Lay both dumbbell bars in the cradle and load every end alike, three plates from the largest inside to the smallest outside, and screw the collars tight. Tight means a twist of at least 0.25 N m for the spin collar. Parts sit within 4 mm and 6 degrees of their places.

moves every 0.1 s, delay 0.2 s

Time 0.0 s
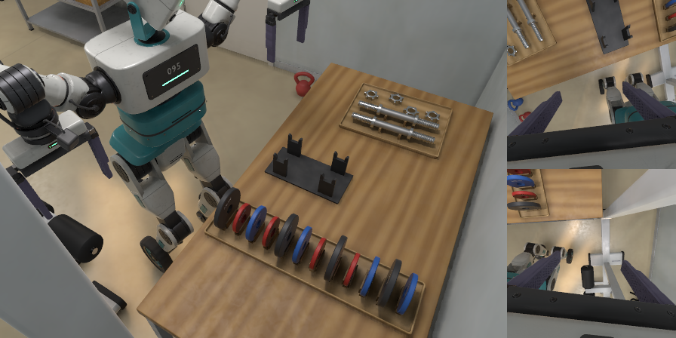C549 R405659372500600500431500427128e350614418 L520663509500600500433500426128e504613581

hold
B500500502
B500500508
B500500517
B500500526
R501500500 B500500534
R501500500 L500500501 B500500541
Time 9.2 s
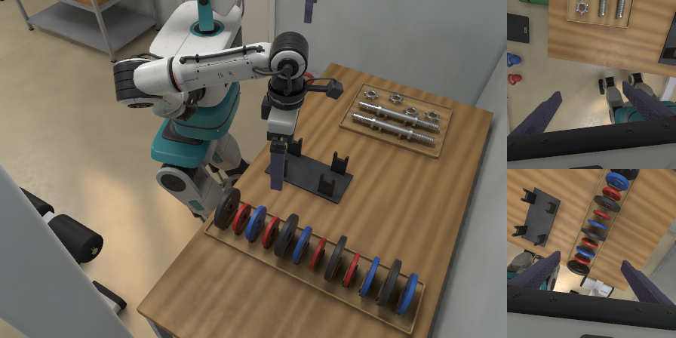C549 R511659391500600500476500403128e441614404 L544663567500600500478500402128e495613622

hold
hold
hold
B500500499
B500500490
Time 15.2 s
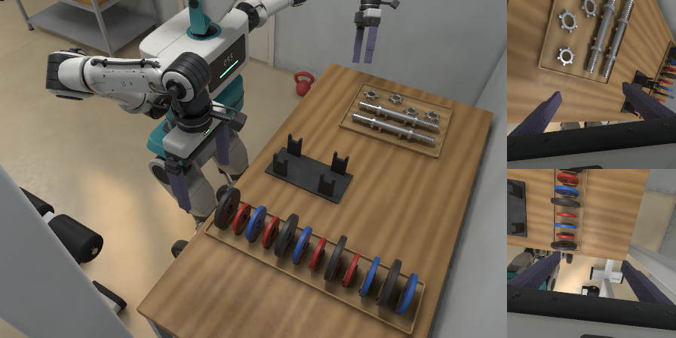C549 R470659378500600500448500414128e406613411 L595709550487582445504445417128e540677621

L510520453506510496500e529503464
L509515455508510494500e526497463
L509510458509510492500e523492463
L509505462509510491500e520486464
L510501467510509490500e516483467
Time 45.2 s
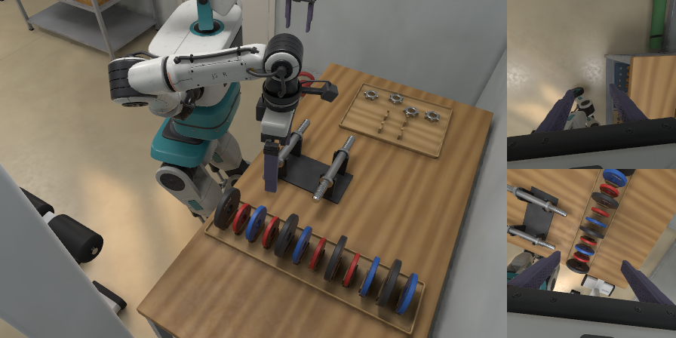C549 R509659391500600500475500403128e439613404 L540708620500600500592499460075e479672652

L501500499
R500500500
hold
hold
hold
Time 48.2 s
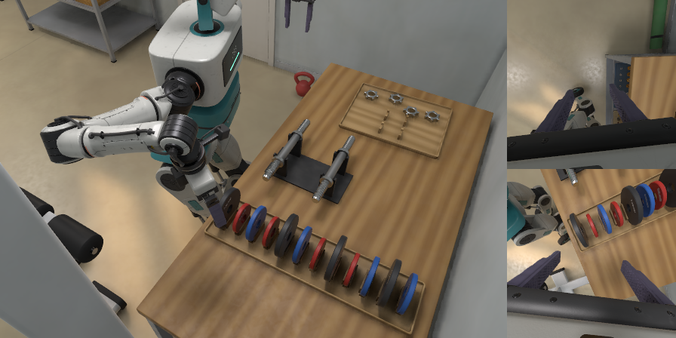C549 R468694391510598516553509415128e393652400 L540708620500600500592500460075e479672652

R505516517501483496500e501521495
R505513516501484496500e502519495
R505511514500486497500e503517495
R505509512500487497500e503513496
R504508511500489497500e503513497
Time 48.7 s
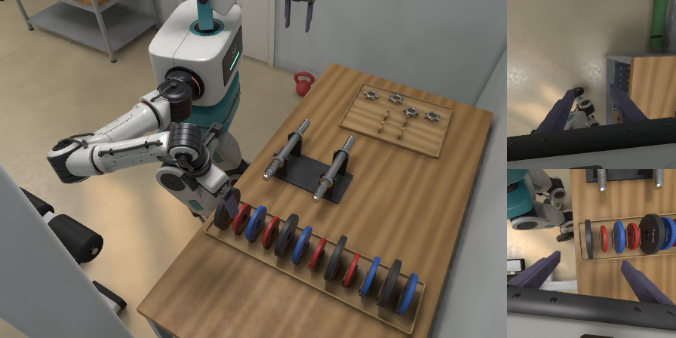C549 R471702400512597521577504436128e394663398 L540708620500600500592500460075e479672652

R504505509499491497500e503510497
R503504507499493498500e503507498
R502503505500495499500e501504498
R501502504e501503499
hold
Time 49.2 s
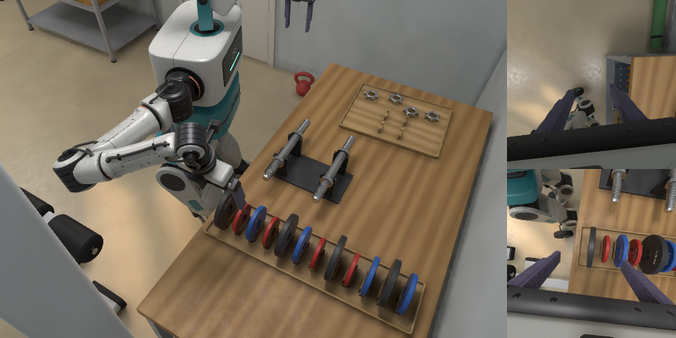C549 R473706405512597522586500450128e395668396 L540708620500600500592500460075e480672652

R500500500500500500500
hold
hold
R500504501500500500460
R501509502500500500460
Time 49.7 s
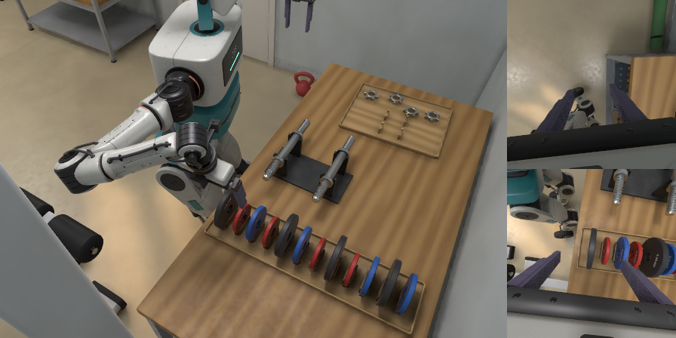C549 R473706405512597522587500450128e395668396 L540708620500600500592500460075e479672652

R501511502500500500460
R501510502
R502510502500500500460
R502510503500500500460
R501510503500500500460
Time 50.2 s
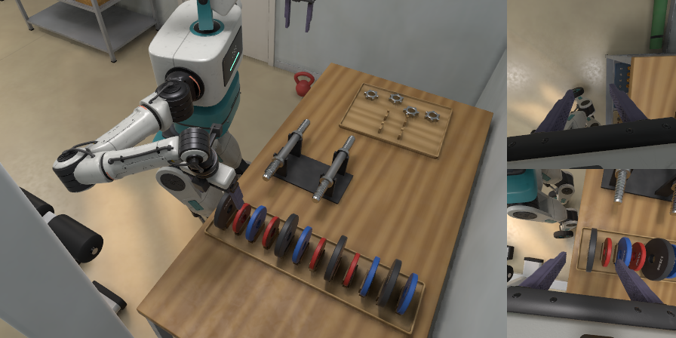C549 R474711407512597522587501450087e394668397 L540708620500600500592500460075e479672652

R501510503500500499464
R502511503
R502512503500500500500
R502514503
R502515503
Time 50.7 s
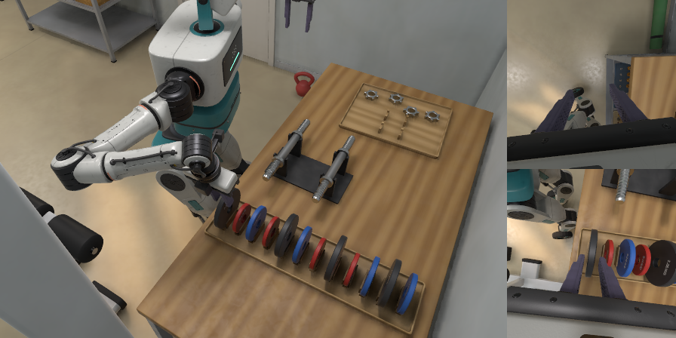C549 R475717408513597523587500450030e393668398 L540708620500600500592500460075e479672652

R502513503
R502511502
R501506502e500503500
R500502501
hold
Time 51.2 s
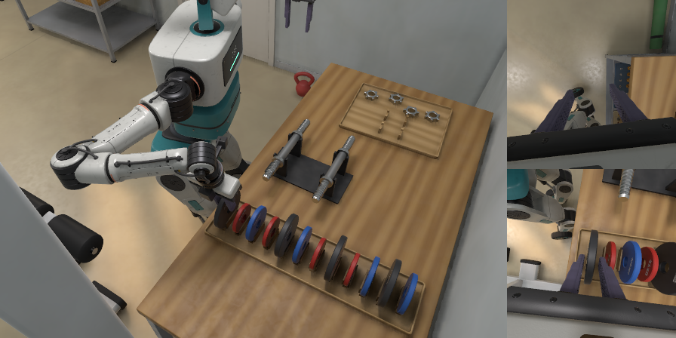C549 R476724410513597523587500450030e393668398 L540708620500600500592500460075e480673652

R500500500500500500470
hold
hold
hold
hold
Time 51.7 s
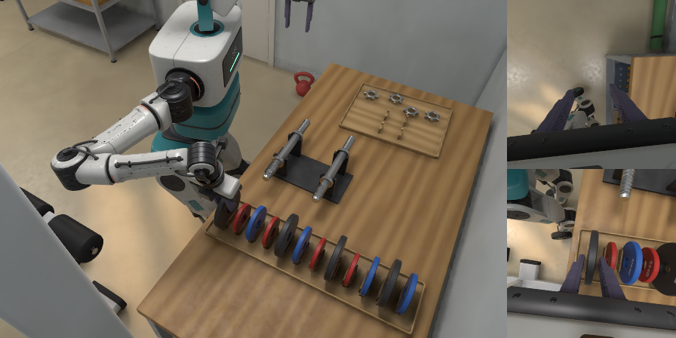C549 R476724410512597523587501451015e393668398 L540708620500600500592500460075e480673652

hold
hold
hold
hold
hold
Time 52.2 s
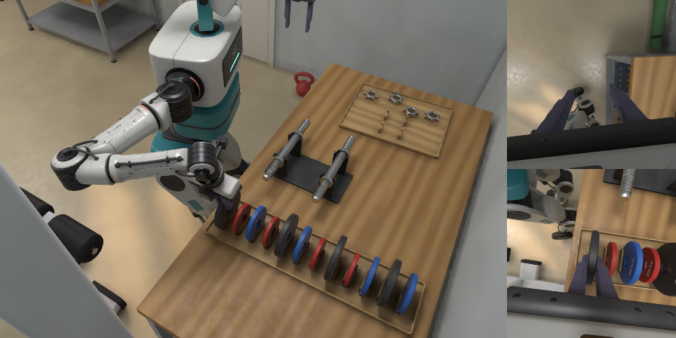C549 R476724410512597523587501450015e393668398 L540708620500600500592500460075e480673652

hold
hold
R501492499
R501483499
R501472501
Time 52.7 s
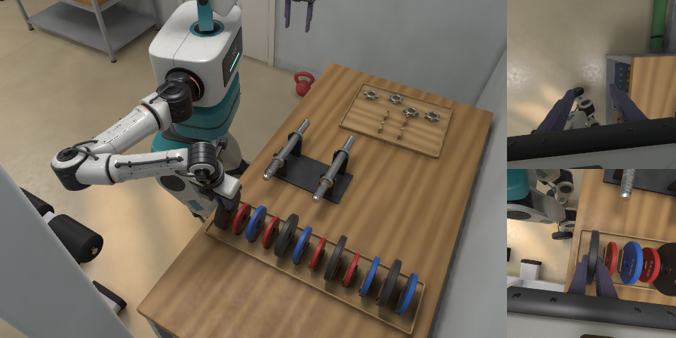C549 R476723410512597522587501451015e393668398 L540708620500600500592500460075e480673652

R500465501
R499460500
R499462499
R500465500
R502466502e511494492
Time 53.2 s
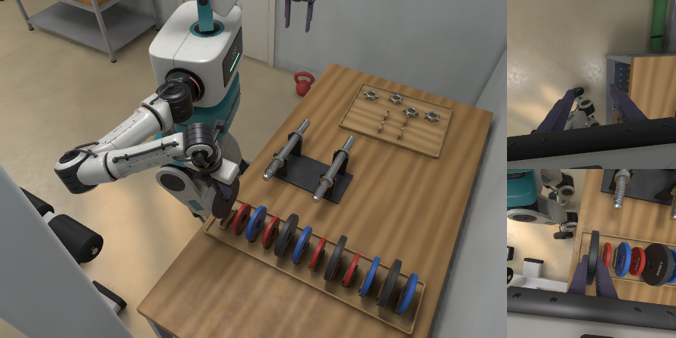C549 R476706409512597522587500450015e397668395 L540708620500600500592500460075e480673652

R505467507500501499500e512488493
R508471512500503500500e516487491
R513477519501508501500e523491488
R518483524500514502500
R522491530500517502500
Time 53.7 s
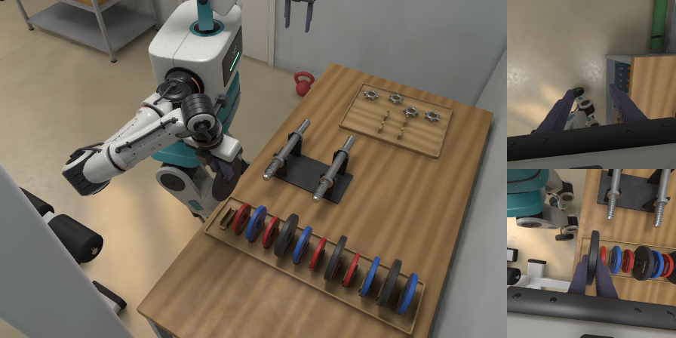C549 R479691414513597521584501445015e406663390 L540708620500600500592500460075e479672652

R525496535500517502500e555511481
R527497537500517503500e570515483
R528496536500518503500e582512490
R528495535501518502500e575503500
R527495536501517502500e561491506
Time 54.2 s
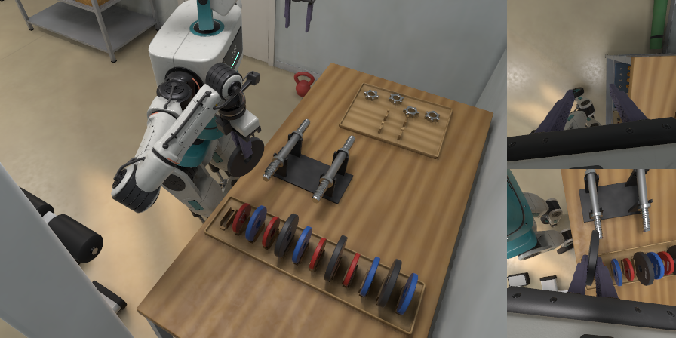C549 R493690432513598514561503421015e441667381 L540708619500600500592500460075e480673652

R527495537500517503500e552476511
R527496538500518503500e545470515
R528496538500518502500e539470517
R527496537500518502500e539473521
R526495537500518502500e541479525
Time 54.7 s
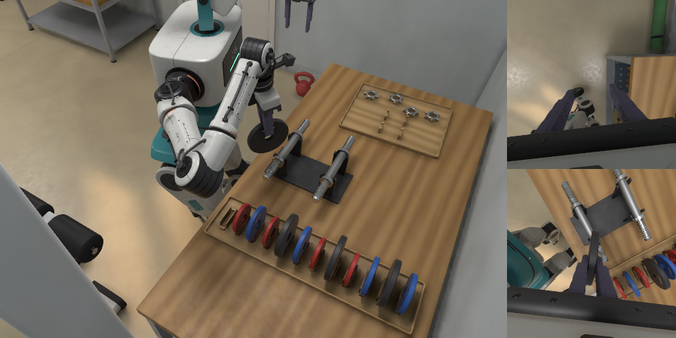C549 R508690453511599509531505405015e471656387 L540708620500600500592500460075e480673652

R526496537500518502500e536477527
R526496537500518502500e530474529
R527496536500518502500e529478532
R526496536500517502500e528484534
R525497535500517502500e526487535
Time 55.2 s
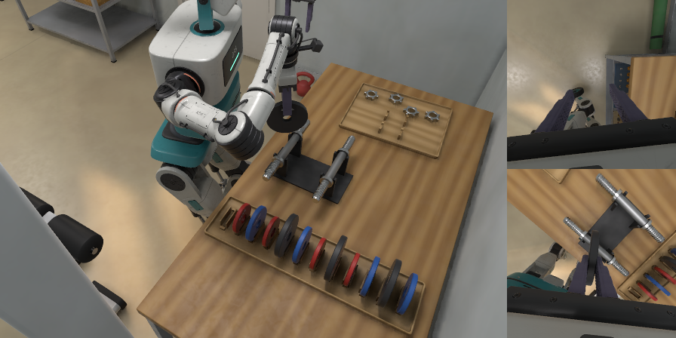C549 R522690473507600504496504400015e492643404 L540708620500600500592500460075e479672652

R525497535500518502500e523489536
R526496535500518502500e521490538
R527496536500518502500e520491540
R526497535500517502500e517494540
R521504528500514502500e513499532
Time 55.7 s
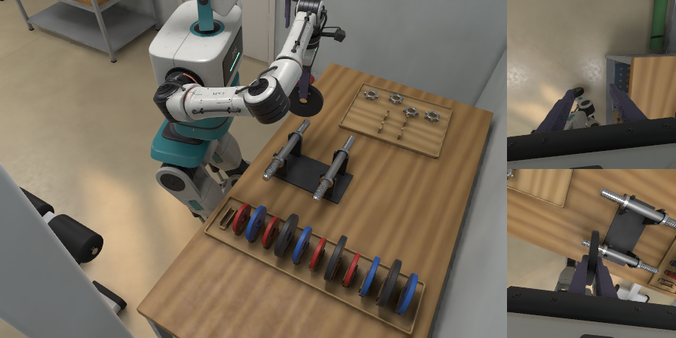C549 R537690493502600500463501407015e506638426 L540708620500600500592500460075e479672652

R515511519500511501500e509503521
R508518510501506500500e506508508
R503524503e505512499
R500527498e504513494
R499528495e503513493
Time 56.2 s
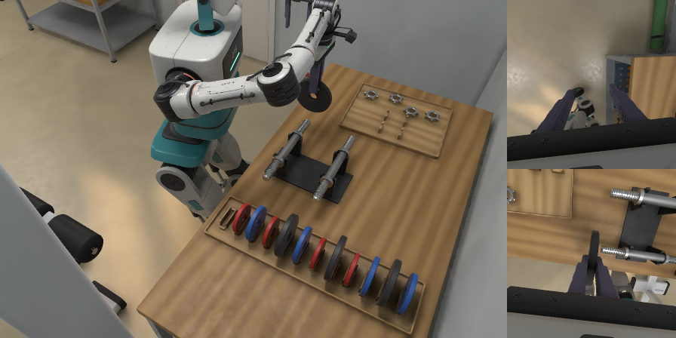C549 R544700503500600500448500414015e511641436 L540708620500600500592500460075e479672652

R498527496e502513494
R498525498e503513496
R498520498e504515497
R498513499
R499504499
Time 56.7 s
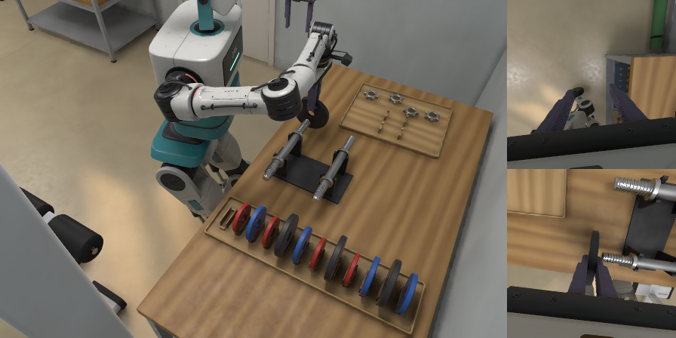C549 R543717501500600500448500414015e513650433 L540708620500600500592500460075e479672652

hold
hold
hold
hold
hold
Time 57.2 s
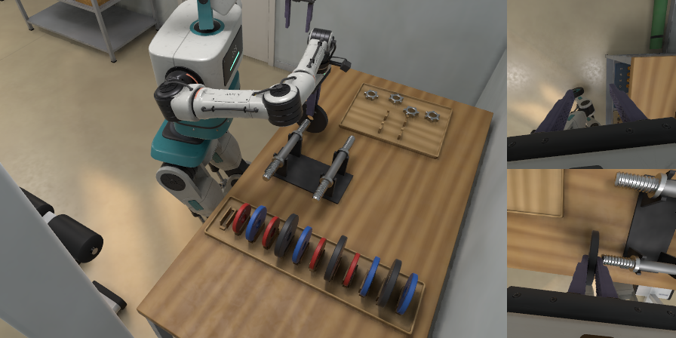C549 R543719501500600500448500414015e513651432 L540708620500600500592500460075e479672652

hold
hold
R499496499
R497496498
R497496496
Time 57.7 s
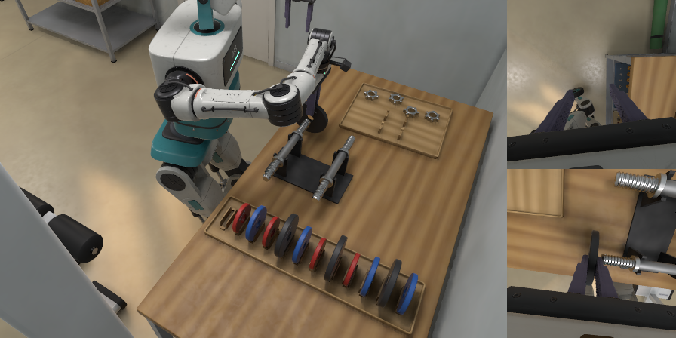C549 R543719501500600500448500414015e513651432 L540708620500600500592500460075e479672652

R497496495
R497496495
R497496496
R497496496
R497497495
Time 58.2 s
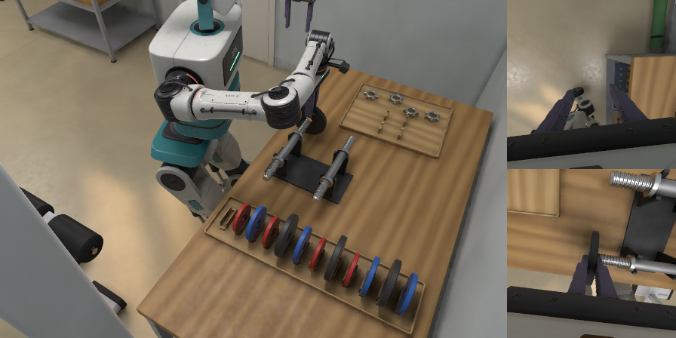C549 R541719499500600500448500414015e512651429 L540708620500600500592500460075e479672652

R497497495
R496496496
R496496496
R497496495
R497496495
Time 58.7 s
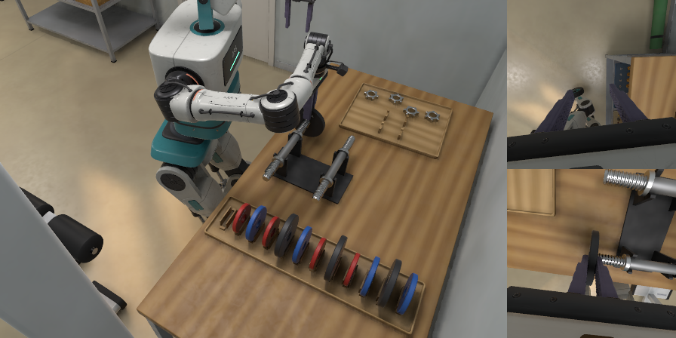C549 R540719496500600500448500414015e511652427 L540708620500600500592500460075e479672652

R496496495
R496496495
R497496495
R497496496
R497495496
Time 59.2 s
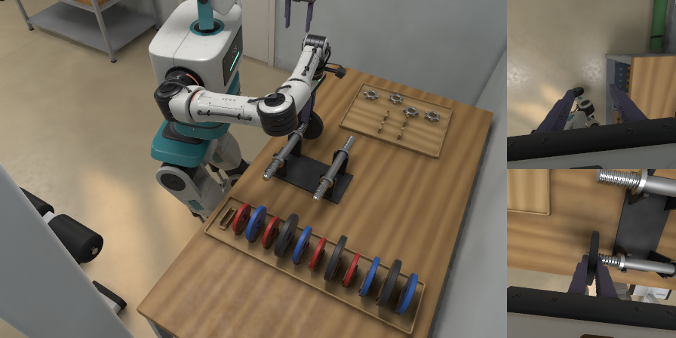C549 R538719493500600500448500414015e510652424 L540708620500600500592500460075e479672652

R497495496
R497496495
R497497495
R497497495
R497496496
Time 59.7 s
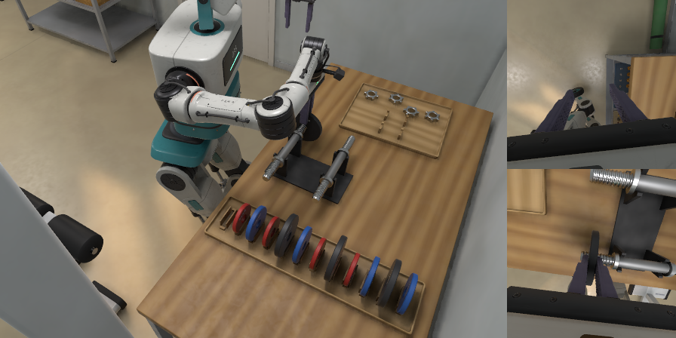C549 R537719490500600500448500414015e508652421 L540708620500600500592500460075e479672652

R497496495
R497496495
R497496496
R496496496
R496496496
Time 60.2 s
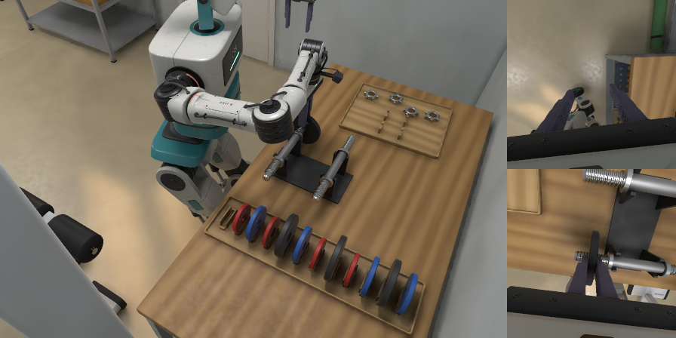C549 R535719488500600500448500414015e507652418 L540708620500600500592500460075e479672652

R496496495
R497496496
R497496496
R497496496
R496496495
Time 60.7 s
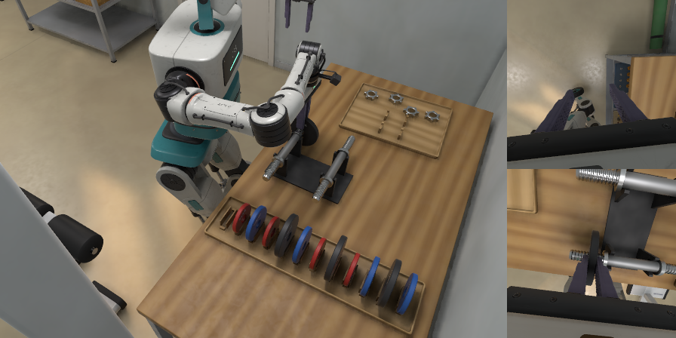C549 R533719485500600500448500414015e505652416 L540708620500600500592500460075e479672652

R496496495
R497496495
R497496496
R497496497e497496498
Re498496500
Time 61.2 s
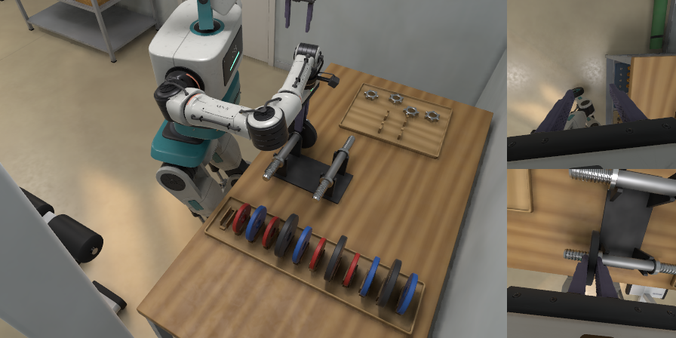C549 R532719483500600500448500414015e503653413 L540708620500600500592500460075e479672652

hold
hold
hold
R500499500500500500515
hold
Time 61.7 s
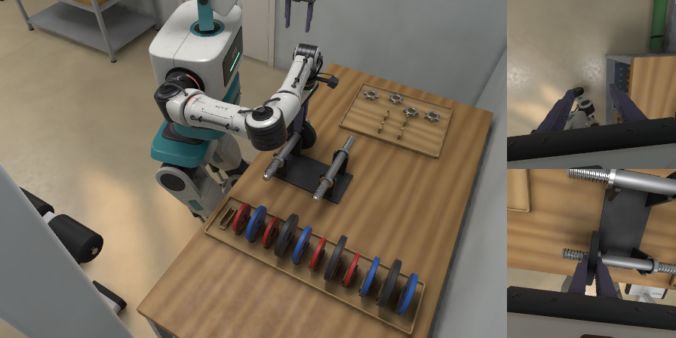C549 R531719482500600500448500414015e503652413 L540708620500600500592500460075e480672652

R499499500
hold
hold
hold
hold
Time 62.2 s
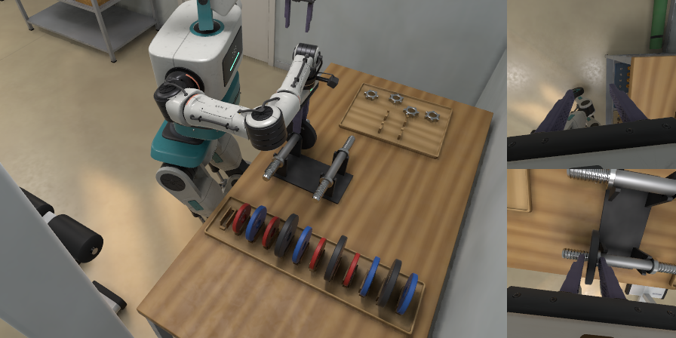C549 R531719482500600500448500414030e503652413 L540708620500600500592500460075e479672652

hold
hold
hold
hold
hold
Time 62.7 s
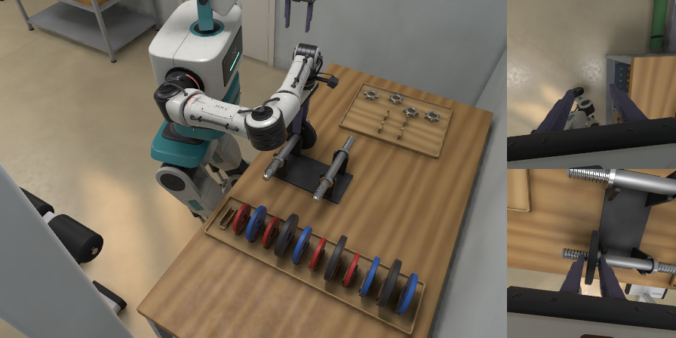C549 R531719482500600500448500414030e503652413 L540708620500600500592500460075e479672652

hold
R500491500
R500482500
R500475500
R500471500
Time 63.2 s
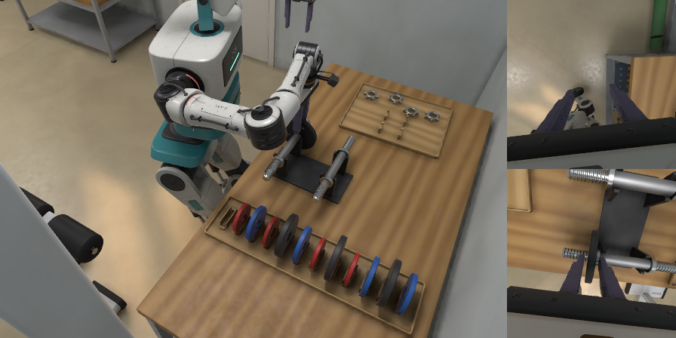C549 R531715482500600500448500414030e502650413 L540708620500600500592500460075e479672652

R500468498
R499470493e493484499
R497478486500495500500
R496486479500488500500
R496494471499484500500
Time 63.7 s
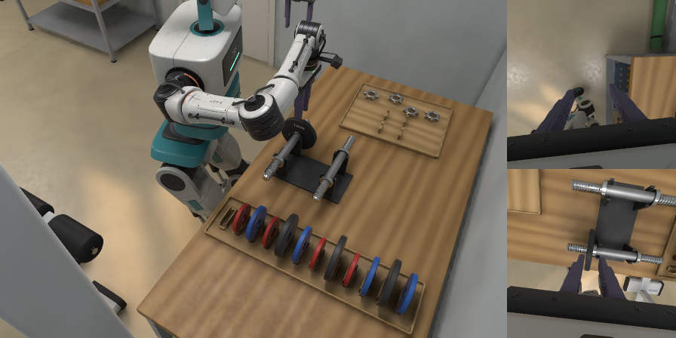C549 R531700479500600500451501413030e499644412 L540708620500600500592500460075e479672652

R495498465499483500500
R494499464500483501500
R494500463500483501500
R494500464499482500500
R494499464499482500500
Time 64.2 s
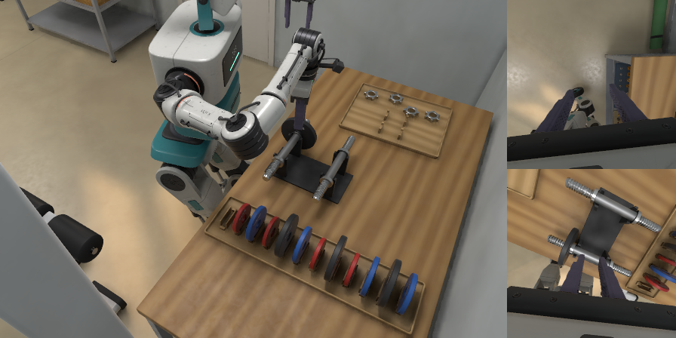C549 R528698460500600501481501402030e489649399 L540708620500600500592500460075e479672652

R494499464499482500500e474504482
R494500464500482500500e471498483
R494500464500482500500e472501485
R494501463499482500500
R494501463499482500500
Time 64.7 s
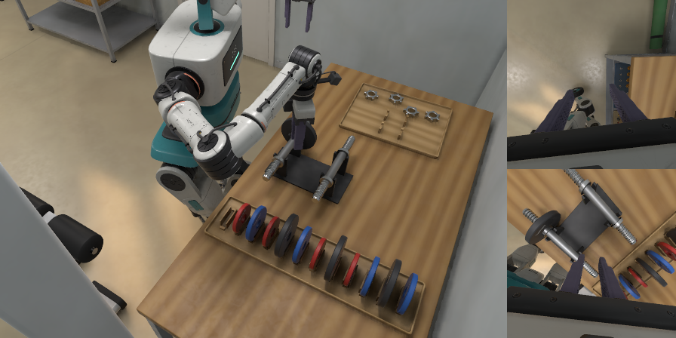C549 R525698440500600501516501401030e474651389 L540708620500600500592500460075e479672652

R495500463499482500500
R495501463499482500500
R495502463499483501500
R496501463499483500500
R495500464500482500500
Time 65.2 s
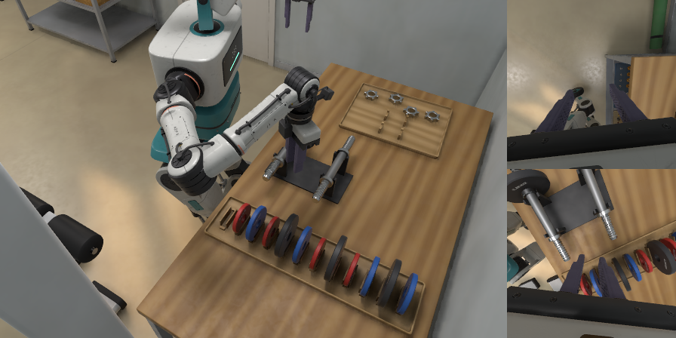C549 R522698419500600500548500412030e461657384 L540708620500600500592500460075e479672652

R494500464500482500500
R494500464499482500500
R495500464499482500500e485500498
R495501466499482500500
R496504471499484500500
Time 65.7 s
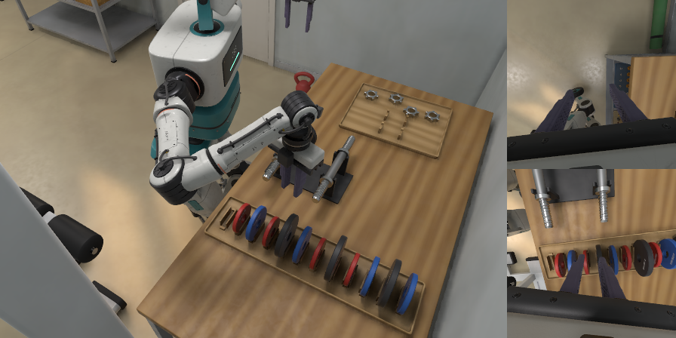C549 R519699399500600501575501434030e452660382 L540708620500600500592500460075e479672652

R497509478499487500500
R498516484499492500500
R498522490
R498526495
R499526499
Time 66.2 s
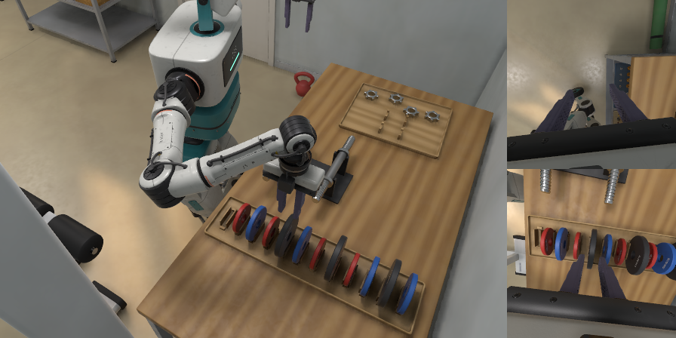C549 R517705388499600500587500450030e447663381 L540708620500600500592500460075e480673652

R500525501
R500524501
R500519500
R501514500
R501512500
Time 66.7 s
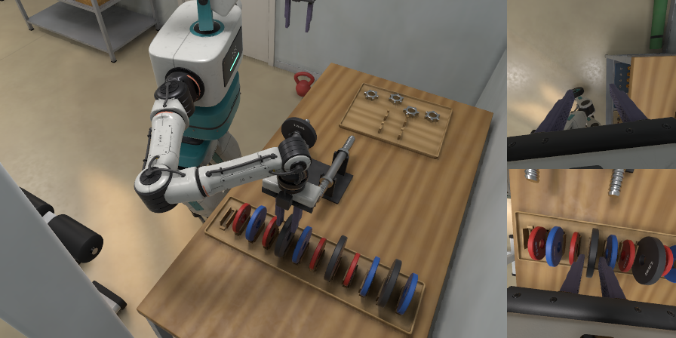C549 R517719388500600499587500450030e444666381 L540708620500600500592500460075e480673652

R501510500
R500506500
hold
hold
R500500500501500499470
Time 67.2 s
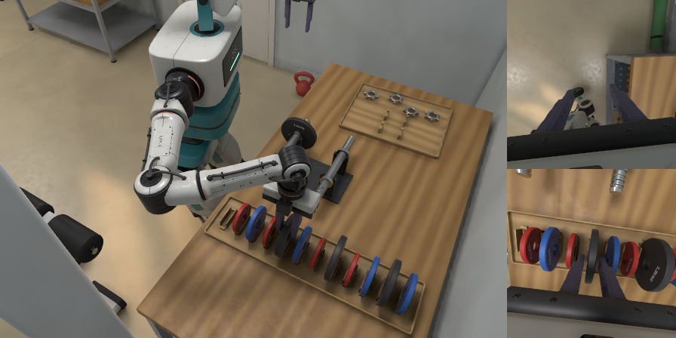C549 R517723388500600499587500450030e443667381 L540708620500600500592500460075e480673652

hold
R500500501500500500500
R500500501
hold
hold
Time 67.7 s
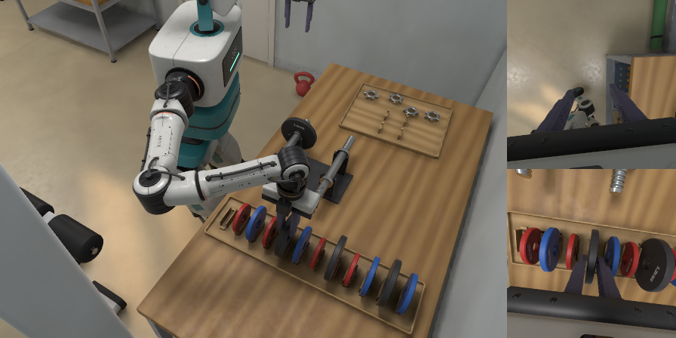C549 R517723388500600500587500450015e443667381 L540708620500600500592500460075e480673652

hold
hold
hold
hold
hold
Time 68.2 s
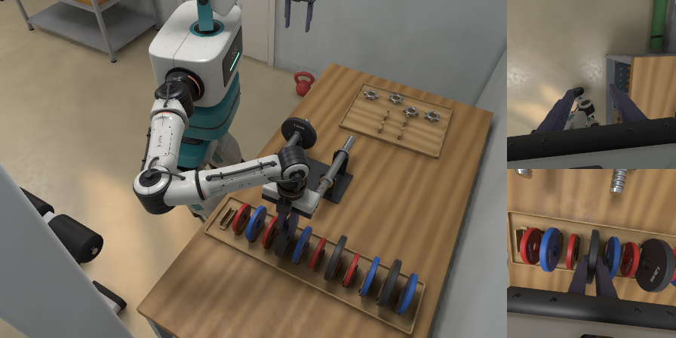C549 R517723388500600500587500450015e443667381 L540708620500600500592500460075e480673652

hold
hold
hold
R501501499
hold
